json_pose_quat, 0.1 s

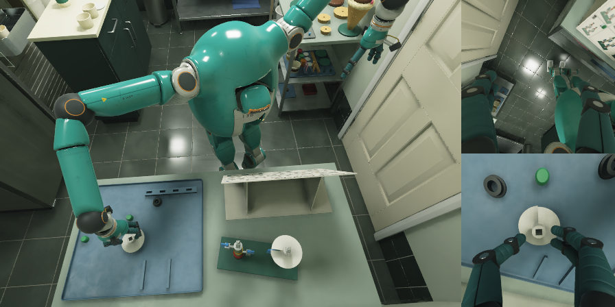R 267 -656 67, -1 0 -100, 11 99 0, 40, tips 0 -29 145, 12 28 147, -12 28 147. L 300 321 360, 0 0 -100, 0 -100 0, 126, tips 0 75 145, 12 -74 147, -12 -74 147. Base. Camera 636 -428 939, -44 26 -86, 56 83 -3
{"right": {"position": [0.267, -0.656, 0.067], "rotation": [0.003, -0.053, -0.999, -0.002], "gripper": 0.040, "thumb": [0.000, -0.029, 0.145], "index": [0.012, 0.028, 0.147], "middle": [-0.012, 0.028, 0.147]}, "left": {"position": [0.300, 0.321, 0.360], "rotation": [0.001, 1.000, -0.001, 0.002], "gripper": 0.126, "thumb": [0.000, 0.075, 0.145], "index": [0.012, -0.074, 0.147], "middle": [-0.012, -0.074, 0.147]}, "base": [0.000, 0.000, 0.000]}

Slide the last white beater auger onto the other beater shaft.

{"right": {"position": [0.267, -0.657, 0.058], "middle": [-0.012, 0.029, 0.147]}}
